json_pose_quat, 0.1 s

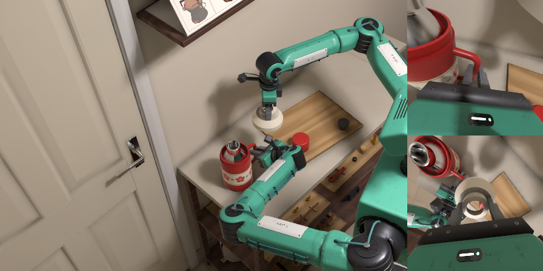R 594 -207 266, 4 3 -100, 50 -87 -1, 58. L 623 -144 91, 86 -19 -47, -21 -98 0, 12. Base. Camera -11 914 1619, 42 -51 -75, -85 -52 -12
{"right": {"position": [0.594, -0.207, 0.266], "rotation": [0.009, -0.966, -0.257, -0.025], "gripper": 0.058}, "left": {"position": [0.623, -0.144, 0.091], "rotation": [0.056, 0.853, -0.091, 0.511], "gripper": 0.012}, "base": [0.000, 0.000, 0.000]}

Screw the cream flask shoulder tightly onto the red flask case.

{"right": {"position": [0.613, -0.152, 0.286], "rotation": [0.014, -0.959, -0.282, -0.033], "gripper": 0.050}, "left": {"position": [0.622, -0.144, 0.092], "rotation": [0.054, 0.852, -0.093, 0.512], "gripper": 0.007}}
